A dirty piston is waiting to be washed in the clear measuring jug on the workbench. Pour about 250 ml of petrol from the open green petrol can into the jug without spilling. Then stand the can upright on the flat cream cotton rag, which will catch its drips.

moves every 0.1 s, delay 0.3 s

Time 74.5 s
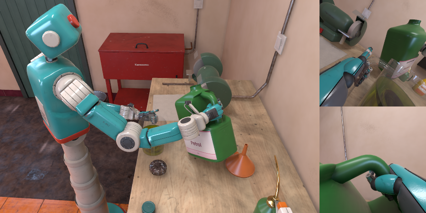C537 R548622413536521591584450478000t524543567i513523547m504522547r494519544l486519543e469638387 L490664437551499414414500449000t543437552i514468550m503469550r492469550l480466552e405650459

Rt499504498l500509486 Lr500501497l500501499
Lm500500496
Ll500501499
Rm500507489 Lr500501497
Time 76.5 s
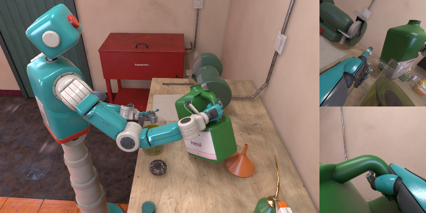C537 R548622413536521591584450478000t524543567i513523547m503522547r494519544l486519543e469638387 L490664436551499414414500449000t544437552i514469549m503470549r492471549l481469550e405650459

hold
hold
Rr499509491
Rm500507490 Lr500501496
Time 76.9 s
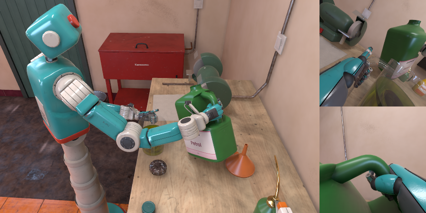C537 R548622413536521591584450478000t524543567i513523547m504522547r494519544l486519543e469638387 L490664436551499414414500449000t544437552i514469549m503470549r492471549l481469550e405650459

hold
Ri502507488
hold
hold
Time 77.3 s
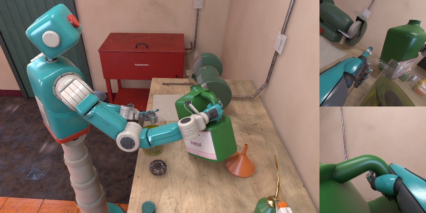C537 R548622413536521591584450478000t524543567i513523547m504522547r494519544l486519543e469638387 L490664436551499414414500449000t544437552i514469549m503470549r492471549l481469550e405650459

Ri501507488
Lm500500496
Rm499507491
Rl500509486
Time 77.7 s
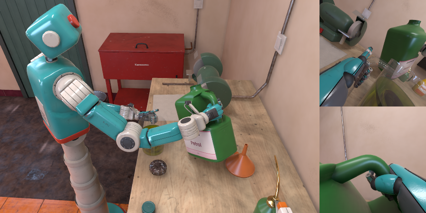C537 R548622413536521591584450478000t524543567i513523547m504522547r494519544l486519543e469638387 L490664436551499414414500449000t544437552i514469549m503470549r492471549l481469550e405650459

hold
hold
Li500501496
Rm500507490
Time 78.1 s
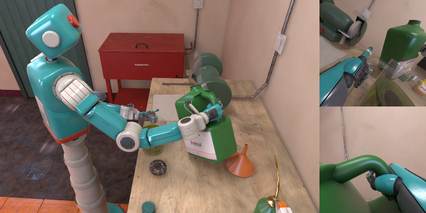C537 R548622413536521591584450478000t524543567i513523547m503522547r494519544l486519543e469638387 L490664436551499414414500449000t544437552i514469549m503470549r492471549l481469550e405650459

Rr498509491
hold
Lm500500496
Rm501507490r499509491 Ll500501498
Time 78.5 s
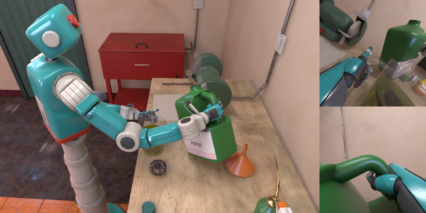C537 R548622413536521591584450478000t524543567i513523547m503522547r494519544l486519543e469638387 L490664436551499414414500449000t544437552i514470548m503470549r492471549l481469550e405650459

hold
Rl499508486
hold
hold
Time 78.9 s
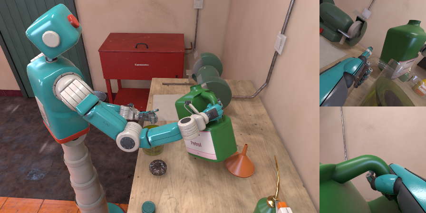C537 R548622413536521591584450478000t524543567i513523547m504522547r494519544l486519543e469638387 L490664436551499414414500449000t544437552i514470548m503470549r492471548l481469550e405650459

Rm500507490
Rr500509491
Rt498504498
L498496501
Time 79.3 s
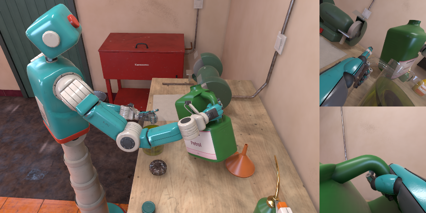C537 R548622413536521591584450478000t524543567i513523547m504522547r494519544l486519543e469638387 L490664436551499414414500449000t544437552i514470548m503470549r492471548l481469549e405650459

L498493501
L498491501m500500496
L498490500l500501498e502498511
Rr499509491 L498488500m500500496r500500497e503497514
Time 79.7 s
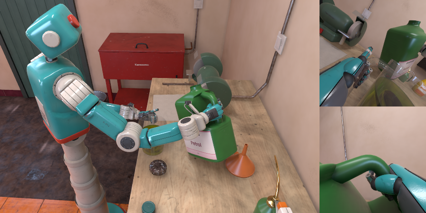C537 R548622413536521591584450478000t524543567i513523547m504522547r494519544l486519543e469638387 L490663437551499414414500449000t544437552i514470548m503471548r492471548l481470549e405650459

L498486500r500500497e503496514
L497486500i500500496m500500496r500500497l500501498e503495513
Rm499507490 L497488500r500500497e504495511
L498492500m500500496r500500497e504495507
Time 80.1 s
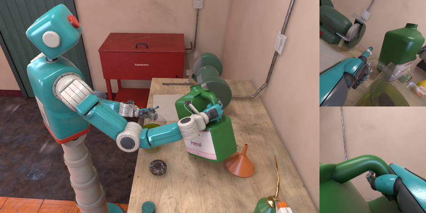C537 R548622413536521591584450478000t524543567i513523547m504522547r494519544l486519543e469638387 L490659437551499414414500449000t544437552i514470547m503471546r492472545l481470547e404651463

Li501500497r500500497l500500498
L498497500t498499500i501500497m500500497r500500497
Rm500507490 Lt497498500i501500497m500500496
Li500500497r500500497l500500499
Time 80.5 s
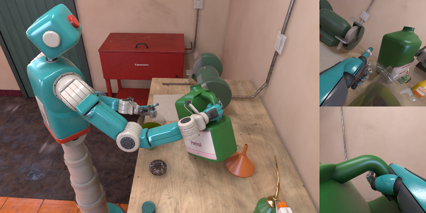C537 R548622413536521591584450478000t524543567i513523547m503522547r494519544l486519543e469638387 L490655437551500414414500449000t543437553i514471546m503472544r492472542l481471545e404649468

Li500500496l500500499
Lt501501500m501499496
Rl500509486 Lt501501500r500499497l500500499
Rm501507490 Li501500496
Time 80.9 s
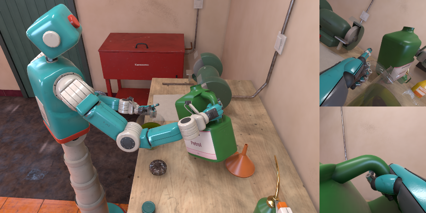C537 R548622413536521591584450478000t524543567i513523547m503522547r494519544l486519543e469638387 L490655437551500414414501449000t541435553i514472545m503473542r492472540l481471543e404649468

Rt499504497 Lt499500500m500499496l500500499
Ll500500499
Rr498509491 Lt498499499r500499497
Li500499496l500500499
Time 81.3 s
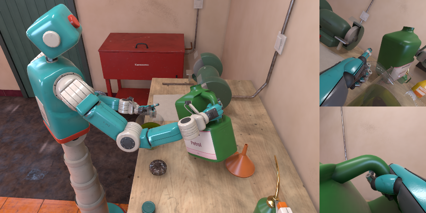C537 R548622413536521591584450478000t524543567i513523547m504522547r494519544l486519543e469638387 L490655437551501414414501449000t541436553i514473544m503473541r492473539l481470543e404649468

Ll500500499
Ri501507487m500507490 Lt499500500l500500499
Rr499509491 Lt498500500r500499497l500500499
Lt498499500i501499496l500500499
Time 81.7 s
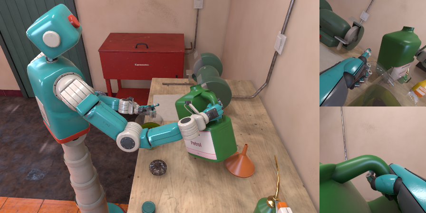C537 R548622413536521591584450478000t524543567i513523547m504522547r494519544l486519543e469638387 L490655436551501414414501449000t539435552i514474543m503473541r492473539l481470541e404649468

Rl499508486 Ll500500499
Lt499499500l500500499
Rr500509491 Lm500499496l500500499
Lr500499497l500500499
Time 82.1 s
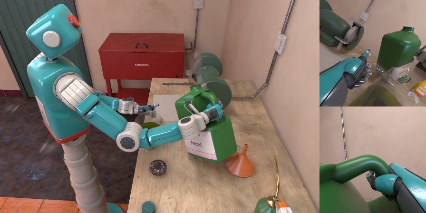C537 R548622413536521591584450478000t524543567i513523547m504522547r494519544l486519543e469638387 L490655436551501414414501449000t537435552i514474543m503474541r492473539l481470540e404649468

Rm499507490 Ll500500499
Ll500500499
Lt501501500l500500499
Ri501507488 Lt503502500l500500499
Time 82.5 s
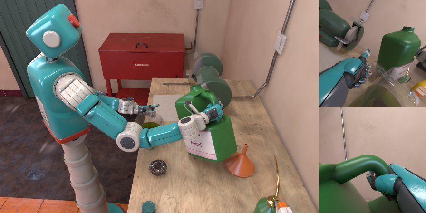C537 R548622413536521591584450478000t524543567i513523547m504522547r494519544l486519543e469638387 L490655436551501414414501449000t536434552i514474542m503474540r492473538l481470539e404649468

Rt498504498 Lt505502501l500500499
Rm500507490
Lt501500500l500500499
Rr499509491
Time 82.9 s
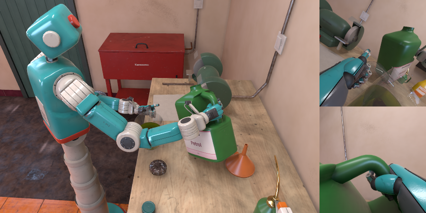C537 R548622413536521591584450478000t524543567i513523547m503522547r494519544l486519543e469638387 L490655436551501414414501449000t538435552i514475542m503474540r492474538l481470538e404649468

Rm501507490 Ll500500499
Lt498500500
Lt498499500l500500499
Lt497499500
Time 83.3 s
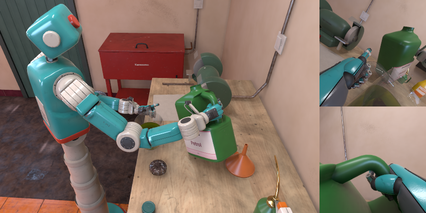C537 R548622413536521591584450478000t523543567i513523547m503522547r494519544l486519543e469638387 L490655436551501414414501449000t540435552i514475542m503474540r492474538l481470538e404649468

hold
Ri502507488 Ll500500499
Rt499504498
L497497501497500500500
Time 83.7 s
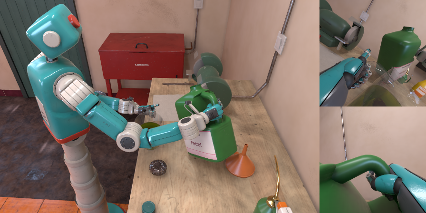C537 R548622413536521591584450478000t523543567i513523547m504522547r494519544l486519543e469638387 L490655436551501414414501449000t538434552i514475542m503474540r492474538l481470538e404649468

L497496501496500500500
Rl500509486 L498496500495500500500
Rm499507489 L498496500495500500500
Ri501507488 L498496500495500500500
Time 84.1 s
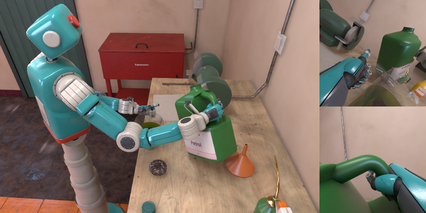C537 R548622413536521591584450478000t524543568i513523547m504522547r494519544l486519543e469638387 L490655437551499414414500449000t537434552i514475542m503474540r492474538l481470537e404649468

L497496500494500500500
L497496500494500500500
Rm500507490r498509491 L498496500495500500500
Rt498504497
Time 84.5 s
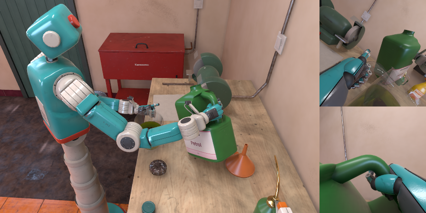C537 R548622413536521591584450478000t524543568i513523547m503522547r494519544l486519543e469638387 L490654437551494414414497449000t537434552i514475542m503474540r492474538l481470537e404650467

hold
hold
hold
Rr499509491
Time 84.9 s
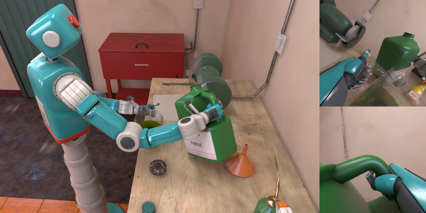C537 R548622413536521591584450478000t524543567i513523547m503522547r494519544l486519543e469638387 L490654437551490414414495450000t537434552i514475542m503474540r492474538l481470537e404650465

Rl499508486
Rm501507490r500509491
Ll500500499
hold
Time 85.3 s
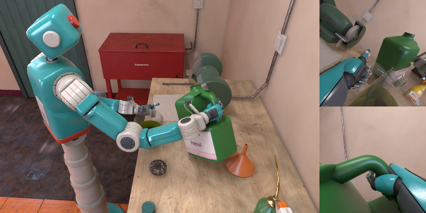C537 R548622413536521591584450478000t524543567i513523547m503522547r494519544l486519543e469638387 L490654437551490414414495450000t537434552i514475542m503474540r492474538l481470537e404650465

hold
Rm500507490
hold
Rt499504498
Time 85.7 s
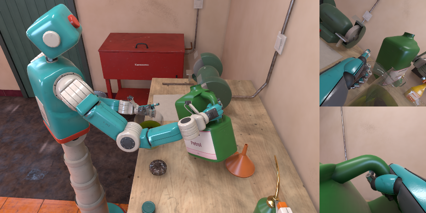C537 R548622413536521591584450478000t524543567i513523547m504522547r494519544l486519543e469638387 L490654437551490414414495450000t537434552i514475542m503474540r492474538l481470537e404650465

hold
hold
hold
hold
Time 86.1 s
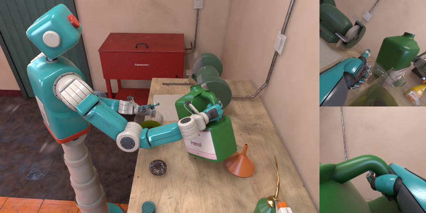C537 R548622413536521591584450478000t524543567i513523547m504522547r494519544l486519543e469638387 L490654437551490414414495450000t537434552i514475542m503474540r492474538l481470537e404650465

hold
hold
hold
Rm499507490
